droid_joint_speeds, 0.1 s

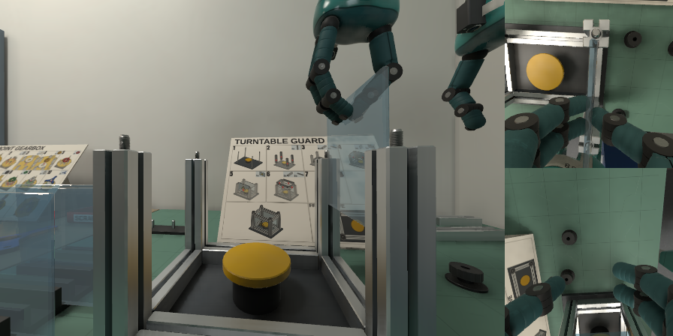R joints 138 89 -90 111 -62 99 52, 420 -273 240, 0 -1 -100, -100 0 0, 43, tips 0 -30 145, 12 30 146, -12 30 147. L joints 141 29 -79 83 -61 96 -4, 401 -85 243, 1 6 -100, 0 -100 -6, 0, tips 0 9 145, 12 -7 146, -12 -7 146. Torso joints 418. Base. Head 6 0. Camera 190 9 172, 100 10 0, 10 -100 0

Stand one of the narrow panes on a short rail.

[0.04, 0.01, 0.02, 0.00, 0.02, 0.03, 0.01, 0.65, 0.000, 0.000, 0.000, 0.000, 0.000, 0.000, 0.000, 0.000, 0.000, 0.09, 0.02, -0.11, 0.05, 0.07, -0.10, 0.00, 1.00, 0.000, 0.000, 0.000, 0.000, 0.000, 0.000, 0.000, 0.000, 0.000, -0.009, 0.000, 0.000, 0.00, 0.00, 0.00]
